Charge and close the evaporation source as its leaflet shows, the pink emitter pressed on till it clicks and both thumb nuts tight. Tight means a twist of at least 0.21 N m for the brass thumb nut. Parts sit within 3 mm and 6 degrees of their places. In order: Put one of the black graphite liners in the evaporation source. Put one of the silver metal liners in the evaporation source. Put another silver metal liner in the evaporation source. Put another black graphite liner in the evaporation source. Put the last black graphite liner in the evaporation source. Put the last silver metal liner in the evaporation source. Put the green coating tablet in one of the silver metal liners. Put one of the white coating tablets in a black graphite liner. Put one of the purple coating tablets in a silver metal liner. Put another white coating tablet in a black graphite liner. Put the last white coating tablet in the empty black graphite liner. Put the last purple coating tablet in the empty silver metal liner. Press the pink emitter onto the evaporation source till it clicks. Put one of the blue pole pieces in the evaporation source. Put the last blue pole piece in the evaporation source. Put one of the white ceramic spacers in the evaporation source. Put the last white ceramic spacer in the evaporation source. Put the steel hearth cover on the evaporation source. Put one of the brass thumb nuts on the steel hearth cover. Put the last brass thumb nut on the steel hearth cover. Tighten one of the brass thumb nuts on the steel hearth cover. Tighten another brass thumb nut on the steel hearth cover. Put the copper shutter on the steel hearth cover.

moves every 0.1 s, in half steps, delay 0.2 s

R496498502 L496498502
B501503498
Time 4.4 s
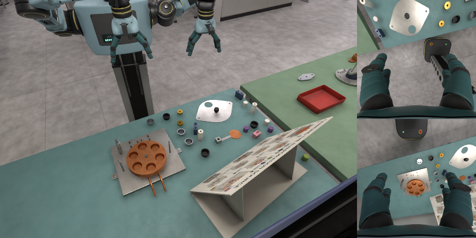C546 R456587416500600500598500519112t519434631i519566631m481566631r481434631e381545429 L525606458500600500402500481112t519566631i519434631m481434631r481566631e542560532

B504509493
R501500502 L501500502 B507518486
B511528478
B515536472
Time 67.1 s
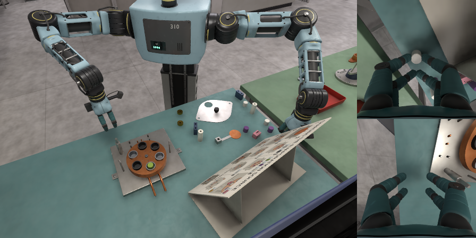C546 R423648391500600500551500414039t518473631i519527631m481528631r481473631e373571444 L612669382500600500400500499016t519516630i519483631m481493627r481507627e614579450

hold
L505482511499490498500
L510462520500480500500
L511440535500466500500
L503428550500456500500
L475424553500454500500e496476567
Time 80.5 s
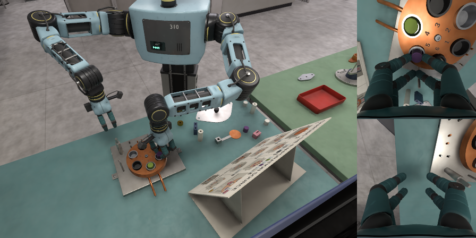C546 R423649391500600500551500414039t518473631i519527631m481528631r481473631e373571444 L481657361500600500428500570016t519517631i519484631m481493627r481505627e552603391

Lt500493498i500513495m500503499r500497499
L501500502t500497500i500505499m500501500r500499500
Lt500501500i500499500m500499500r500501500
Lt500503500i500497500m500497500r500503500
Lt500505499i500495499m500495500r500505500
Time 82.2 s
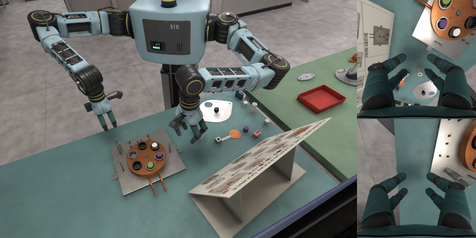C546 R423648391500600500551500414039t518473631i519527631m481528631r481473631e373571444 L514631363499600499419500559040t519528631i519472631m481472631r481528631e579593397

L644462519504486498500
L642464519502484499500
L643466521501484497500
L642468524501482497500
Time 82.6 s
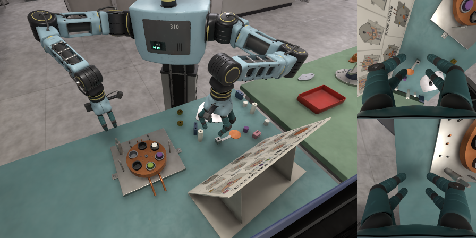C546 R423648391500600500551500414039t518473631i519527631m481528631r481473631e373571444 L534626365499600499415500553040t519528631i519472631m481472631r481528631e595589408

L643470526501482497500
L644472527502480499500
L645476529502480499500
L643478530502478499500
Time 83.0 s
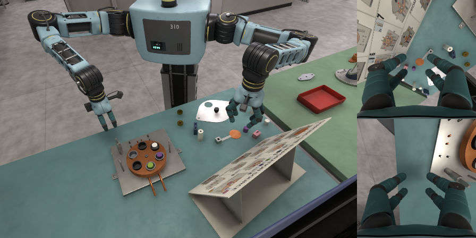C546 R423648391500600500551500414039t518473631i519527631m481528631r481473631e373571444 L557621368499600499410500544040t519528631i519472631m481472631r481528631e607585424

L643482530501478497500
L642486528501478497500
L644490527501478497500
L644496523499480498500
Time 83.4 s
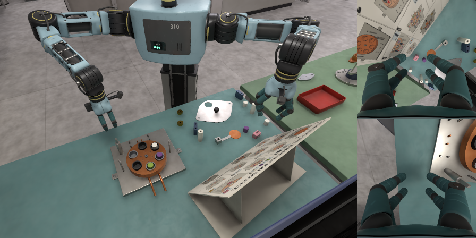C546 R423648391500600500551500414039t518473631i519527631m481528631r481473631e373571444 L580618373499600500406499533040t519528631i519472631m481472631r481528631e613580440

L645504516499482498500
L643514508e504496529
L641526495
L634540481501504497500
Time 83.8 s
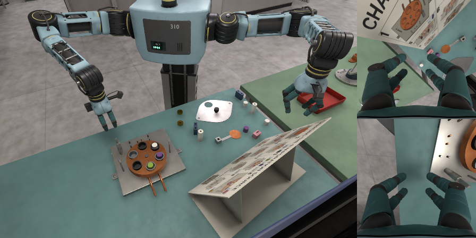C546 R423648391500600500551500414039t518473631i519527631m481528631r481473631e373571444 L604618375499600500403499523040t519528631i519472631m481472631r481528631e614576450

L624554466501514497500
L605572451499534498500
L584582441498554496500
L556578447498568496500
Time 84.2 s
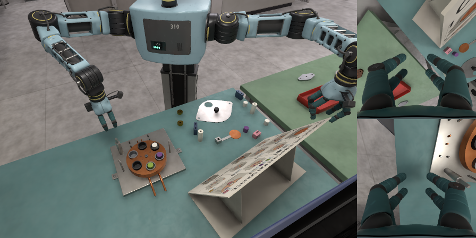C546 R423648391500600500551500414039t518473631i519527631m481528631r481473631e373571444 L624626370498600501404498530040t519528631i519472631m481472631r481528631e614578445

L533564459498568496500
L512540476498550496500
hold
hold
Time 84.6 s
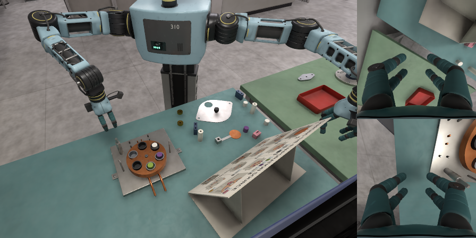C546 R423648391500600500551500414039t518473631i519527631m481528631r481473631e373571444 L632637363499600501420499560040t519528631i519472631m481472631r481528631e612582437

hold
hold
hold
hold
hold
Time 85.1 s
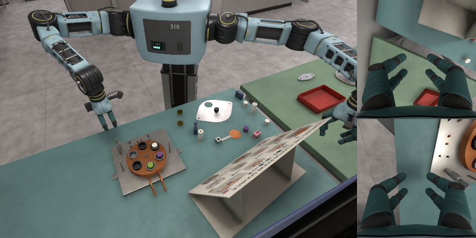C546 R423648391500600500551500414039t518473631i519527631m481528631r481473631e373571444 L632639362500600500423500564040t519528631i519472631m481472631r481528631e612583436

L495498503
hold
hold
hold
L497496504
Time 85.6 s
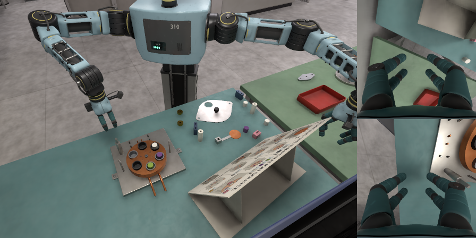C546 R423648391500600500551500414039t518473631i519527631m481528631r481473631e373571444 L632639362500600500423500564040t519528631i519472631m481472631r481528631e612583436

R499490503e502490499 L497488504e499492498
R499476503e502474499 L497474504e499478498
R499456503e502458499 L499456503e499462498
R497442504e500448500 L499440503e498452496
R497436504e500444500 L499434503e498446496
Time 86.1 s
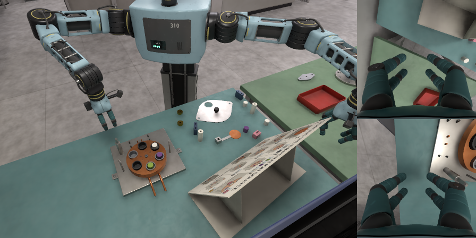C546 R423645391500600500551500414039t518473631i519527631m481528631r481473631e373568444 L631635362500600500423500564040t519528631i519472631m481472631r481528631e612580436

R497436504e500444500 L498434501e498444496
R499440503e501442497 L498440501e498444496
R498452501e502446495 L498450501e499444498
R498470501e504460494 L497468504e499458498
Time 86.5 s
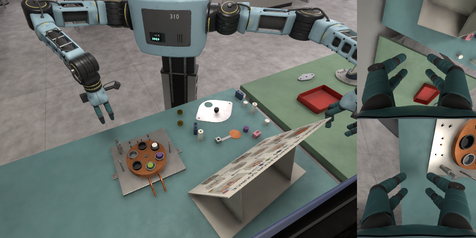C546 R423634391500600500551500414039t518473631i519527631m481528631r481473631e372559444 L632624362500600500423500564040t519528631i519472631m481472631r481528631e612571436

hold
R499494503
hold
hold
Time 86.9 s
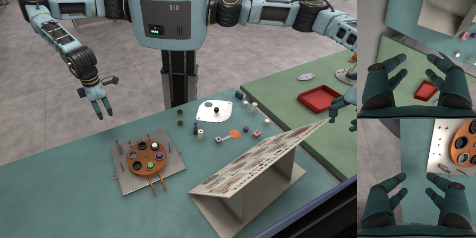C546 R423631391500600500551500414039t518473631i519527631m481528631r481473631e373554444 L631621362500600500423500564040t519528631i519472631m481472631r481528631e612565436

hold
hold
B500495503
B501485510
B503472519
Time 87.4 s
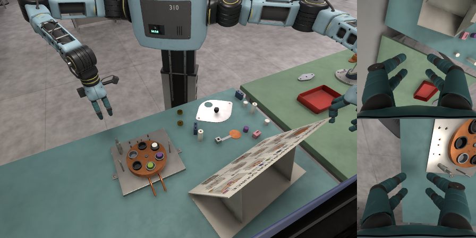C546 R423631391500600500551500414039t518473631i519527631m481528631r481473631e372554444 L632622363500600500423500564040t519528631i519472631m481472631r481528631e611565437

B504460526
B505451532
B506444537
B507440541
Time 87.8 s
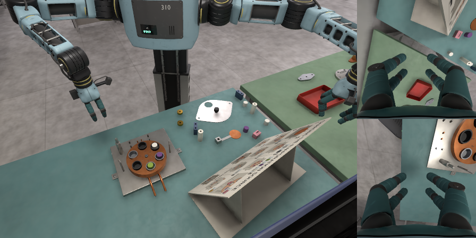C546 R412631386500600500559500419039t518473631i519527631m481528631r481473631e359554437 L622621377500600500418500557040t519528631i519472631m481472631r481528631e598565448

B507438542
B507439541
B507442539
B506448535
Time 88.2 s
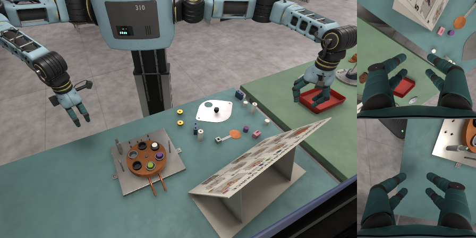C546 R400631380500600500567500426039t518473631i519527631m481528631r481473631e340554421 L609621394500600500412500547040t519528631i519472631m481472631r481528631e575565463

B504457529
B503468522
B502479514
hold
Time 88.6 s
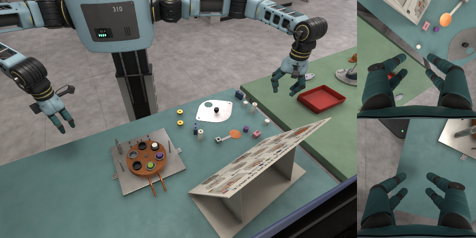C546 R389631373501600500574500433039t518473631i519527631m481528631r481473631e327554409 L597620406500600500408500539040t519528631i519472631m481472631r481528631e557565472

hold
L505502502
hold
hold
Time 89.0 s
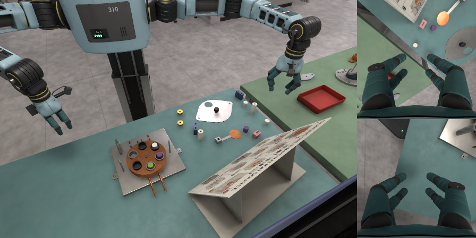C546 R390631372500600500575500433039t518473631i519527631m481528631r481473631e325554408 L597621408500600500407500538040t519528631i519472631m481472631r481528631e555565473

hold
hold
hold
hold
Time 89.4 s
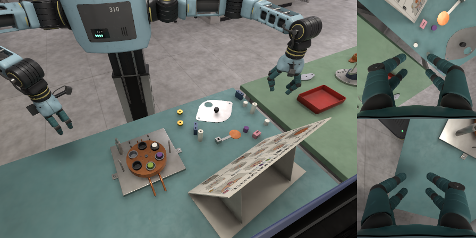C546 R389631372500600500574500433039t518473631i519527631m481528631r481473631e325554408 L596621408500600500407500538040t519528631i519472631m481472631r481528631e556565473

hold
hold
hold
L496522505500490500500
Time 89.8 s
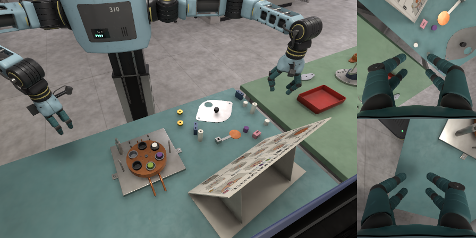C546 R390631372500600500575500433039t518473631i519527631m481528631r481473631e325554408 L597621408500600500407500538040t519528631i519472631m481472631r481528631e556565473

L497550508500480500500
L499584512500468500500
L499606516500460500500
L498620519499454498500
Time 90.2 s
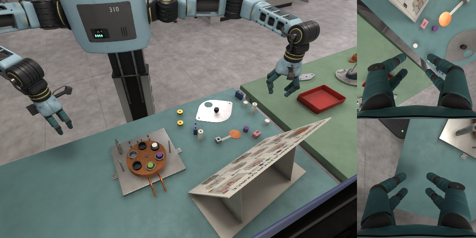C546 R390631372500600500575500433039t518473631i519527631m481528631r481473631e325554408 L597628408500600501404500530040t519528631i519472631m481472631r481528631e556566473

L498624519499452498500
L498624519499450498500
L498622519499452498500
L499606516499458498500
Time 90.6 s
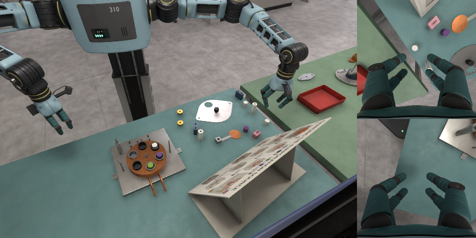C546 R390631372500600500575500433039t518473631i519527631m481528631r481473631e325554408 L597648411500600501400500504040t519528631i519472631m481472631r481528631e555569471

L497584513499466498500
L497552508499478498500
hold
L497508504
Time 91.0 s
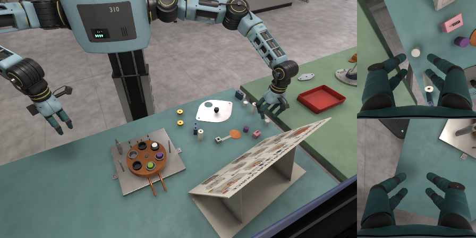C546 R390631372500600500575500433039t518473631i519527631m481528631r481473631e325554408 L597663413500600501401500483040t519528631i519472631m481472631r481528631e555574467

hold
hold
hold
L501516502498500501500t500489500i500511500m500512500r500488500
L501532502i500512500
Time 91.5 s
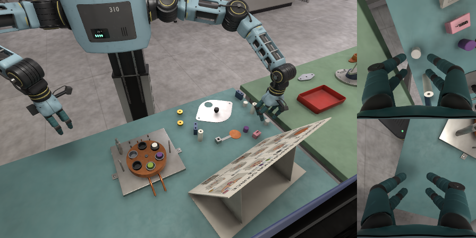C546 R390631372500600500575500433039t518473631i519527631m481528631r481473631e325554408 L597665413500600501402500481040t519528631i519472631m481472631r481528631e555575467

L499532503i500508500m500508500r500492500
Lt500497499i500506498m500506498r500494498
Lt500493498i500511496m500511496r500489496
Lt500489497i500516494m500516494r500484494
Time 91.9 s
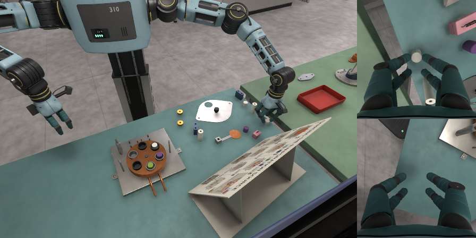C546 R390631372500600500575500433039t518473631i519527631m481528631r481473631e325554408 L597669413499600500402499481020t519518631i519482631m481483631r481517631e554577465

Lt500490497
Lt500490497i500516495
hold
hold
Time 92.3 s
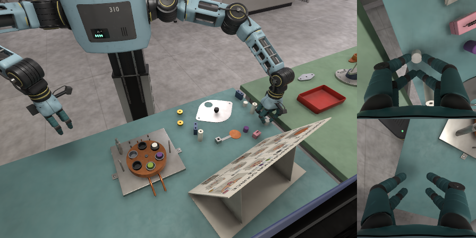C546 R390631372500600500575500433039t518473631i519527631m481528631r481473631e325554408 L597669413500600500402500481016t519516630i519484631m481494627r481506627e554577465

L489478497500498500500
L475458490500494500500
L445444476500488500500
L411444462500482500500t500491497i500514495m500504499r500496499
L385452451500474500500
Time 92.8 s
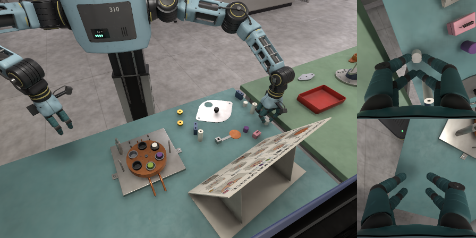C546 R390631372500600500575500433039t518473631i519527631m481528631r481473631e325554408 L594665411500600500402500478016t519516631i519484631m481494627r481506627e555574468

L371462445500468500500t500492497i500513495m500503499r500497499
L365470443498462501500
L364474441498460501500i500512495m500502499r500498499
L363476442499458503500t500493497
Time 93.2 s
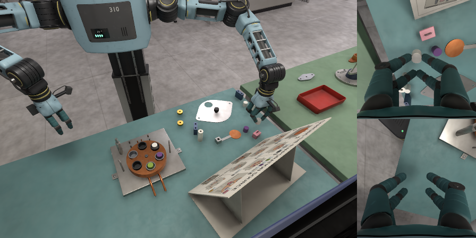C546 R389631372500600500575500433039t518473631i519527631m481528631r481473631e325554408 L578659404501600500406500466017t519516631i519484631m481494628r481506628e555571470

L362474440499458503500t500493498
L363474442501456502500
L363474442501456502500t500491497i500514495m500504498r500496498e490522440
L364476441500456500500
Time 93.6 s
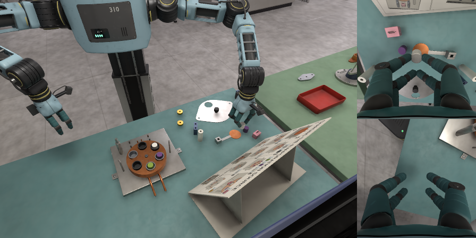C546 R390631372500600500575500433039t518473631i519527631m481528631r481473631e325554408 L553654393500600499418500442017t519517631i519484631m481493628r481507628e555573465

L364476441500458500500i500513495
L364476441500458500500t500492497
L363474442500458500500
L364476441498458501500
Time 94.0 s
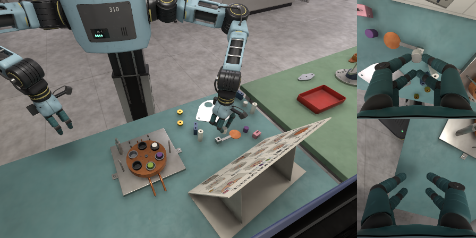C546 R390631372500600500575500433039t518473631i519527631m481528631r481473631e325554408 L534651384500600500432500426017t519516631i519484631m481494628r481506628e552577454

L364476441498456501500
L364476441498456501500
L364474441500456500500
L364476441500458500500t500491497i500514494m500504498r500496498
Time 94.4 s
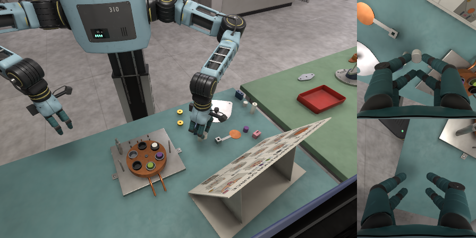C546 R389631372500600500575500433039t518473631i519527631m481528631r481473631e325553408 L512648374500600500452500412017t519516630i519484631m481494628r481506628e545583440

L364478444501458502500
L363480442498458501500
L363484442498458501500
L363488442498458501500
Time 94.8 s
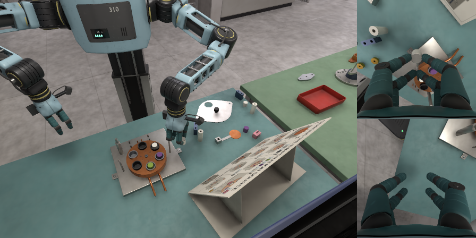C546 R389631372500600500575500433039t518473631i519527631m481528631r481473631e325553408 L490644364500600501474501403016t519516630i519484631m481494627r481506627e532586425

L365498443498460501500
L369514446498464501500m500505498
L378530450498470501500
L404550461497478499500
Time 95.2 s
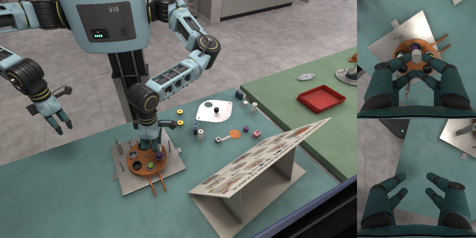C546 R389631372500600500575500433039t518473631i519527631m481528631r481473631e325553408 L468643354500600501497501400016t519516630i519484631m481494627r481506627e514587413

L435562475497486499500
L467564488
L489558497
L500540500
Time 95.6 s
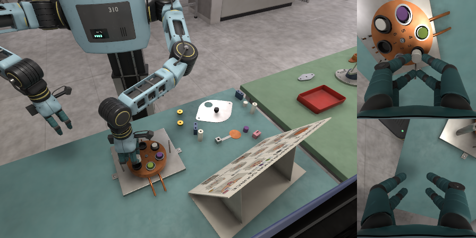C546 R389631372500600500575500433039t518473631i519527631m481528631r481473631e325553408 L453651347500600501510501400016t519516630i519484631m481494627r481507627e498589408

hold
hold
hold
hold
